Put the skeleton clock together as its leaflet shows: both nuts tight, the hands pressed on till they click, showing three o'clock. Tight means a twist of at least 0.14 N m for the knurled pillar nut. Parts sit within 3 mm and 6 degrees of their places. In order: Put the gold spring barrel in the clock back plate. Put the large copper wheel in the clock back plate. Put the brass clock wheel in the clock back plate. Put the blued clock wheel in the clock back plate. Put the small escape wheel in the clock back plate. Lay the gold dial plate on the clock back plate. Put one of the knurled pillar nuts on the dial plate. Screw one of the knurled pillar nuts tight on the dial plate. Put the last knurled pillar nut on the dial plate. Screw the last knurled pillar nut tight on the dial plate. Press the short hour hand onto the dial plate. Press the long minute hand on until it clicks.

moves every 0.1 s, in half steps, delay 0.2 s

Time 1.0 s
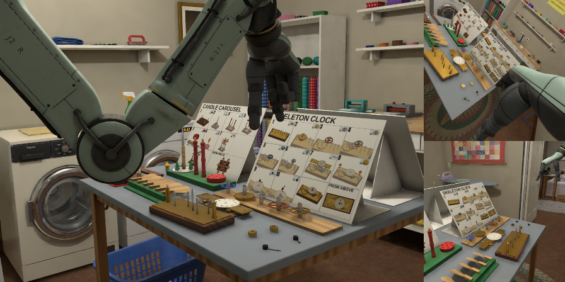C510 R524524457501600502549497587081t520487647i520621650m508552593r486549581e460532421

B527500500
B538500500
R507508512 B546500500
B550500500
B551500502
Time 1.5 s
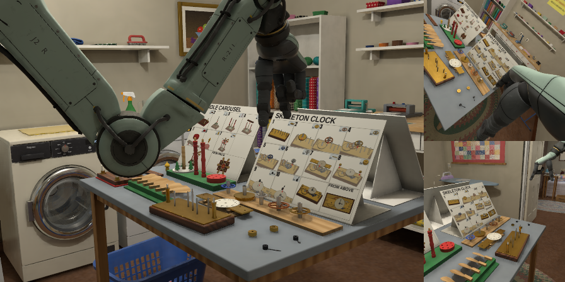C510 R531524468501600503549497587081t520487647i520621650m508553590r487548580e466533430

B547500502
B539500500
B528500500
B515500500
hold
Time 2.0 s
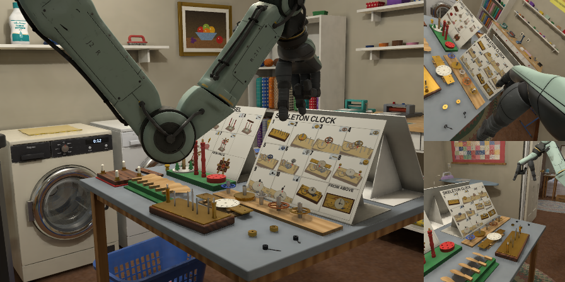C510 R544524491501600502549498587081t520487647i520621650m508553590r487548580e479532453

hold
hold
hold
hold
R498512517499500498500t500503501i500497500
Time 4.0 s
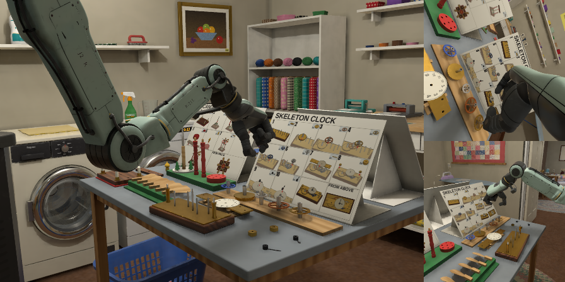C510 R529563549539590479554496584022t522526629i523581631m508553590r487548580e450541475

R479572586492502483500t500501500
R483572575494500487500t500501500
R487566557497500490500t500502500i500499500
R492556537498500491500t501501499i501496499m500500499r500500499
R498544522i500499500m500500501
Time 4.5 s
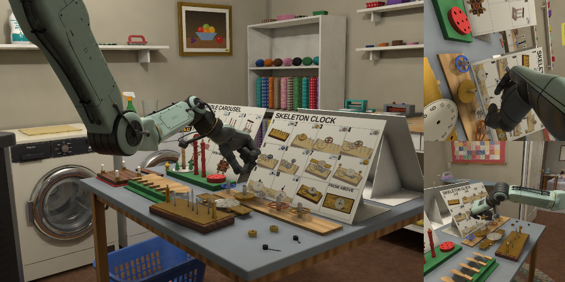C510 R523580571551581470555495583014t522532629i523579631m508552589r487548580e448536489

R502532512t500501500i500501500m500500501
R502520506i500501500m500500501
R504510505500500500500
hold
R502506506
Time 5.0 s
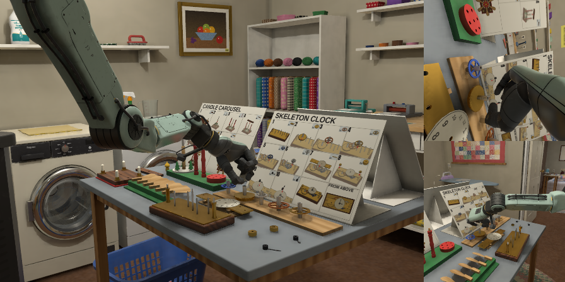C510 R522588574554579470555494583012t522534629i524578630m508552590r487548579e448534494

hold
R502516506
R505530506
R503534507
R502530506
R502524506
R502520503
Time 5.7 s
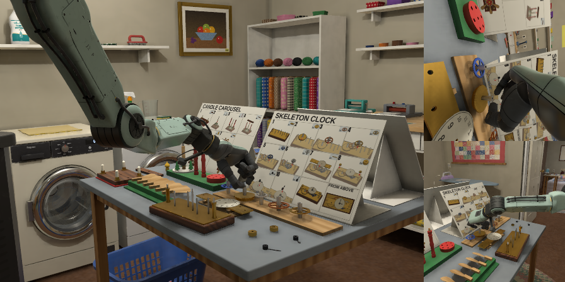C510 R523592575554579470555494583012t522535629i524578630m508552590r487548579e448533495

hold
hold
hold
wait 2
R503510507
R505512509
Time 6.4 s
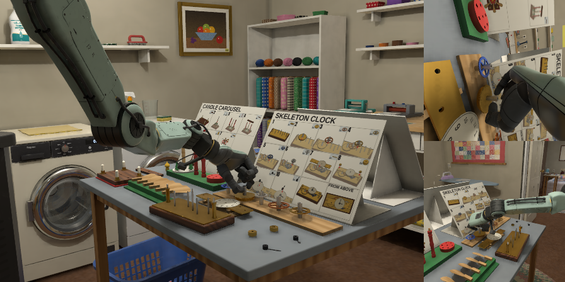C510 R522595575554579470555494583012t522535629i524578630m508552590r487548579e448533495

R505510509
R503508507
hold
hold
R501506504
R500504503
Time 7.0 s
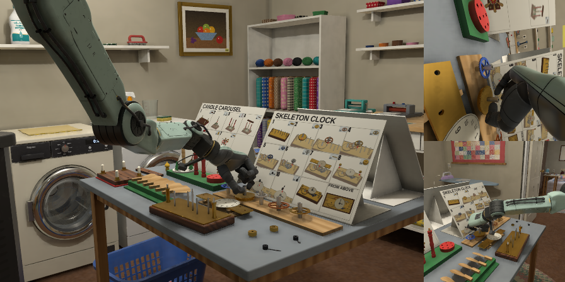C510 R523596575554579470555494583012t522535629i524578630m508552590r487548579e449532496

hold
hold
hold
Rt500503500i500497500
Rt500505500i500495500
hold
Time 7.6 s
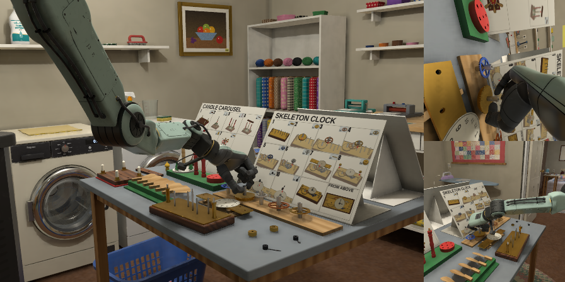C510 R522595575554579470555494583012t522535629i524578630m508552590r487548579e448533495

Ri500495500
Ri501495500
Rt500501500i501495500
Rt500502500i501495500
Rt500504500i500495500
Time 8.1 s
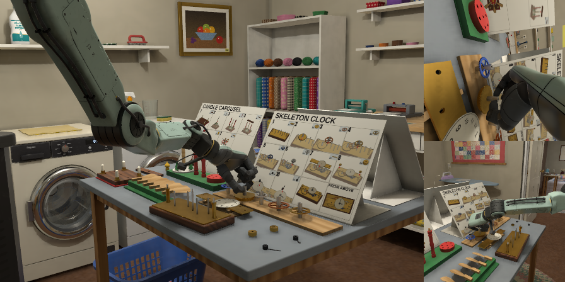C510 R522595575554579470555494583003t522540629i524570631m508552590r487548579e448532495

Rt500501499i500499499
Rt501504497i501496497m500500497r500500498
Rt501508495i502493495m500499496r500500496
Rt501510495i501491495
Ri501491496m500500496r500500496
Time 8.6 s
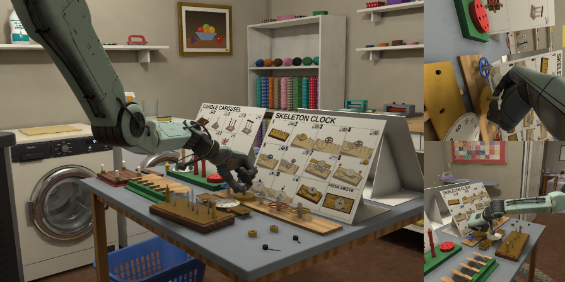C510 R522595575554579470555494583000t523541628i525568630m508552588r487549578e448532495

Rm500500496r500500497
Rm500500496r500500497
Rm500500496r500501497
Rt501509496m500500496r500501497
hold
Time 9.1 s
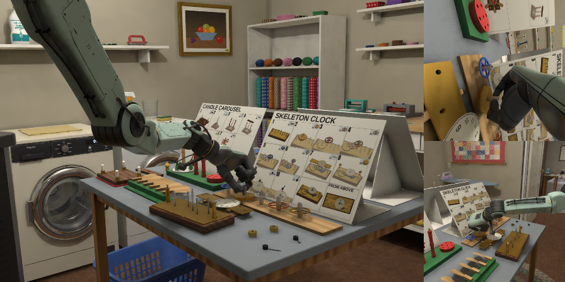C510 R522595575554579470555494583000t522542628i525567630m508552582r487549573e448533495

R502504506m500500497r500501497
R502502506
R502498506i502491495m500501498r500501498
R502496506
R502494506m500502498r500501499
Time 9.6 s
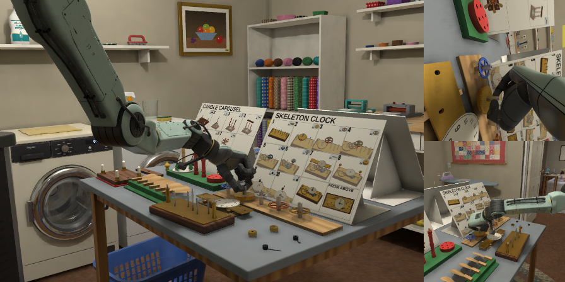C510 R522595575554579470555494583000t522542628i525567630m508552578r486550569e448533495

R502490506
R502484506
R502480503
R504484505
hold
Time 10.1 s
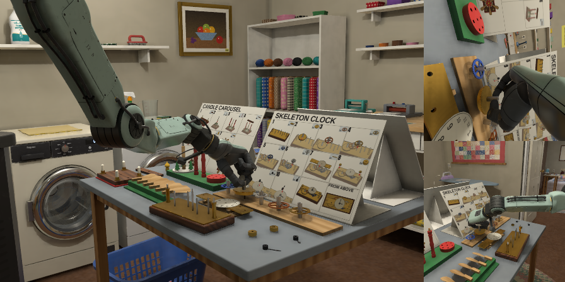C510 R522590575554579470555494583000t522542628i525567630m508554575r486551567e448533494

hold
hold
hold
R500492503
R496478501
R481470492
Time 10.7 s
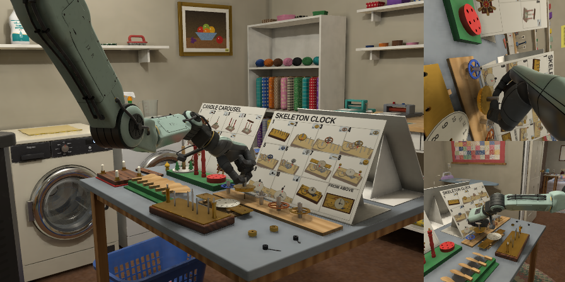C510 R522588575554579470555494583000t522542628i525567630m508554575r486551567e448533494

R461470480502498499500
R439472469
R423474459502498499500
R417480457502496499500
R413484455500496500500
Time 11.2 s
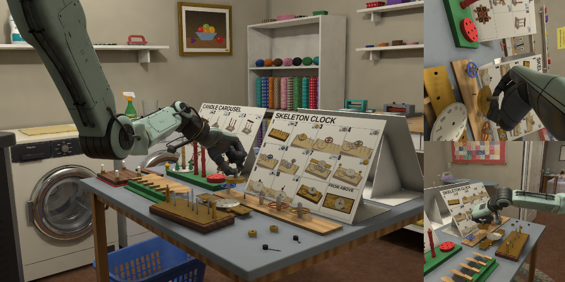C510 R513580570554579472554493584000t522542628i525567630m508554575r486551567e442539486

R411484456500496500500
R410484454501496502500
R411488453501498502500
R417494457500498500500
R430506464500498500500
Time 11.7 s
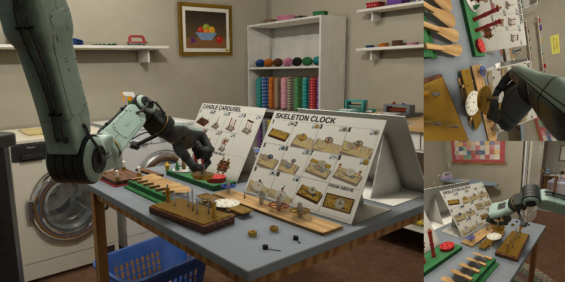C510 R488573558556580477550490586000t522542628i525567630m508554575r486551567e430547468

R445518473
R470526485
R490528498
R500526503
R501518504
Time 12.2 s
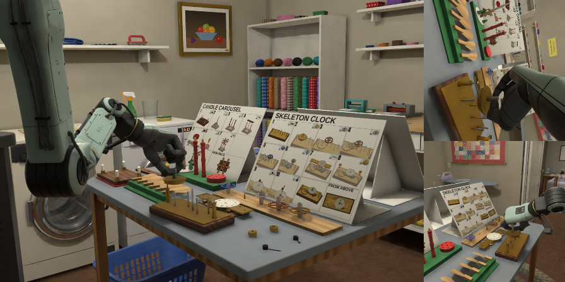C510 R471575549557580479548488587000t522542628i525567630m508554575r486551567e426549456

hold
R500504503
hold
hold
R503506500
R503510500
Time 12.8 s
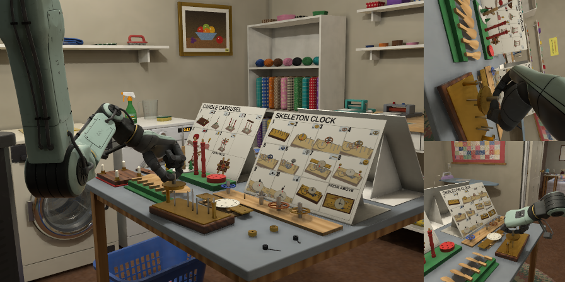C510 R470578549557580479548489587000t522542628i525567630m508554575r486551567e426549455

R503510500
R501510502
R501508502500498500500
R500504503
hold
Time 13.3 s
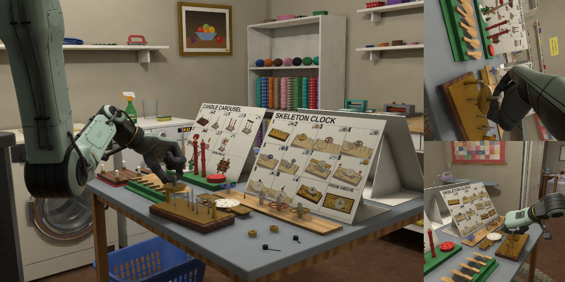C510 R471580549556580479548489587000t522542628i525567630m508554575r486551567e426549455

hold
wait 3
R501502502t502509497
hold
hold
hold
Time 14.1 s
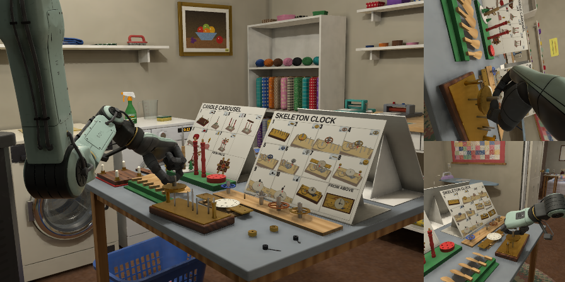C510 R471580549557580479548489587000t522542628i525567630m508554575r486551567e426549454

R501504502
R501506502
R501510502
R501512502
R501512502
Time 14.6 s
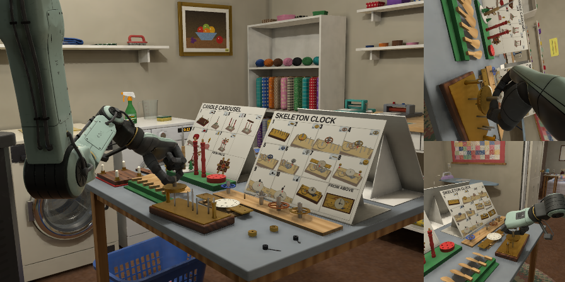C510 R471580548557580479548489587000t523542628i525567630m508554575r486551567e426549454

R501512502
hold
hold
hold
R500512503
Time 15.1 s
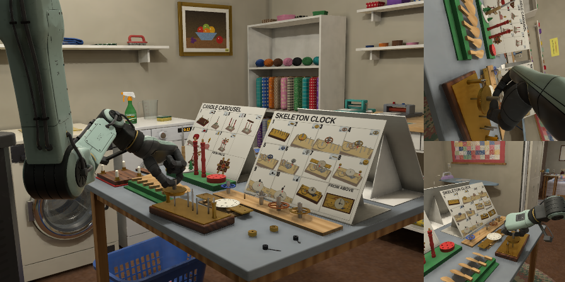C510 R471582548557580479548489587000t523542628i525567630m508554575r486551567e426549454

R500520503
R501524502
R501526502
R501524502
R501520502
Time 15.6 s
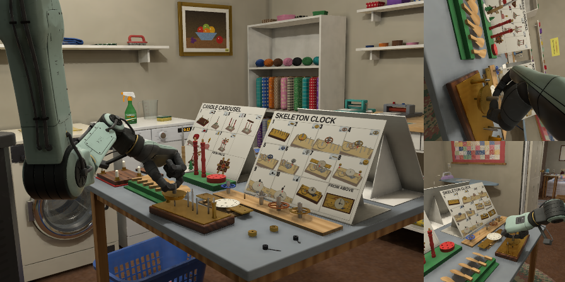C510 R471585548557580479548489587000t523542628i525567630m508554575r486551567e426549453

R502520503
R502522503
R501520502
R501516502
hold
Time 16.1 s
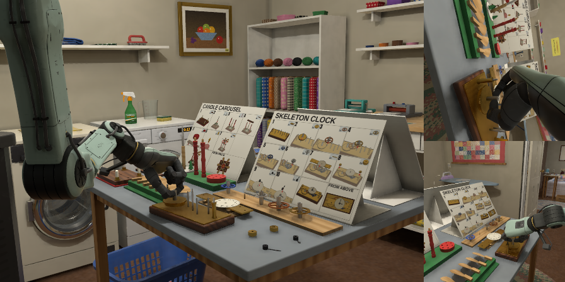C510 R470590548557580479548489587000t523542628i525567630m508554575r486551567e426549453

R501506502
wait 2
Rt501504498i501495497
Rt500499500i500499500
Ri500501500
hold
Rt500499500i500501500
Ri500501500
Rt500495500i499505499m500500501r500500501
Rt500492501i498511499m500499506r500498506
Rt500494500i498510500m500499507r500499506
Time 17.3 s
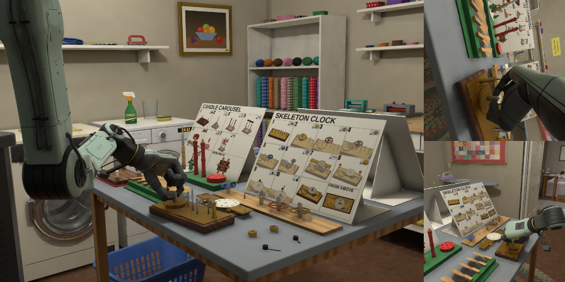C510 R471592548557580479548489587003t523540629i525569631m508554575r486551567e426549453

Rt500498500i499505501m500500507r500499506
Rm500500507r500499506
Rm500500506r500499506
R502498503i500499500m500499505r500499504
R502484503
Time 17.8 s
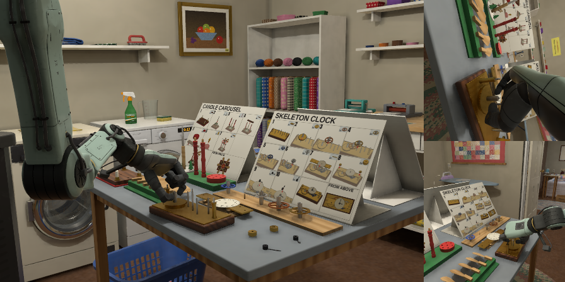C510 R471592548557580479548489587013t523534629i523579631m508553584r487550575e426549453

R507468502
R517456502500502500500m500500501r500500501
R542454502
R575466501497502500500
R598480501497504500500
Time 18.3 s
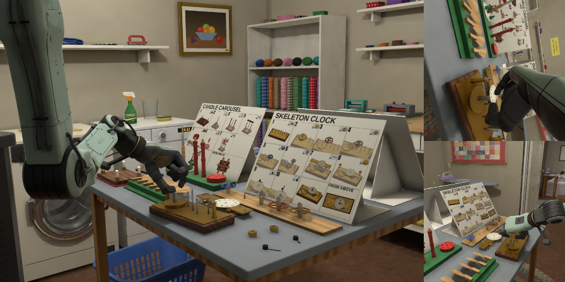C510 R472584548557580479548489587012t523534629i523578631m508552589r487549579e426549453

R605492500497504500500
R607500502497504500500
R608504503499504498500
R608508503499502498500
R607508502497502500500
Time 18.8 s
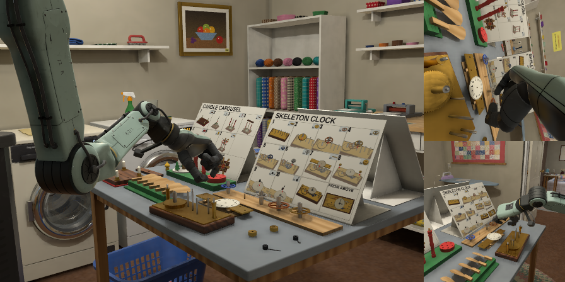C510 R498578547555580475551491586012t523534629i523578631m508552590r487549580e431548460

R605506500497504500500
R605508503499504498500
R602512503499502498500
R598522501499502498500
R580532500
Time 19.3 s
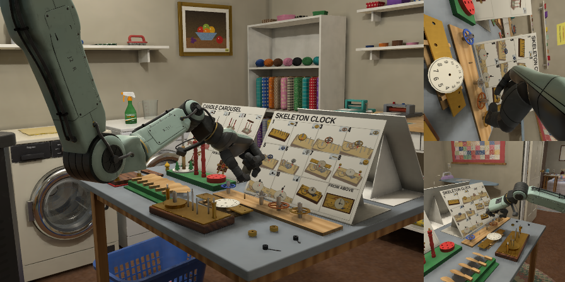C510 R527578546554579471554493584012t523534629i523578631m508552590r487549580e442545470

R550538501
R522536502
R505530503
R500522503500500500500
hold
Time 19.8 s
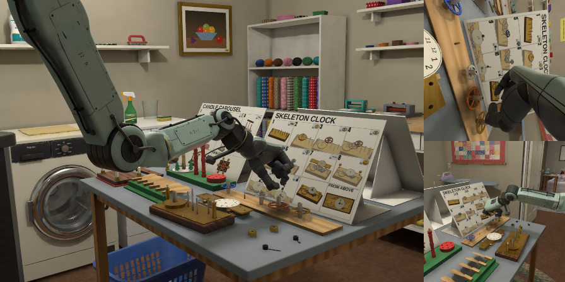C510 R545585544554579470555494583012t523534629i523578631m508552590r487549580e451541475

hold
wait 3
R502506503
R504508505
hold
hold
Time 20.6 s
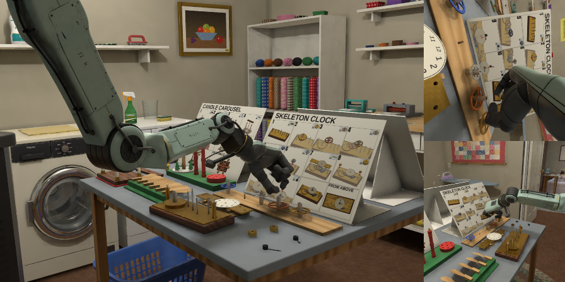C510 R545587544554579470555494583012t523534629i523578631m508552590r487549580e451542474

hold
R501520502
R500534503
R500536503
R501530504
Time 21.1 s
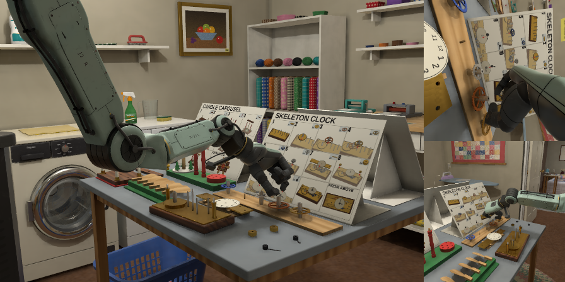C510 R545590544554579470555494583012t523534629i523578631m508552590r487549580e451541475

R501522504
R500516503
R502510503
R502508503
hold
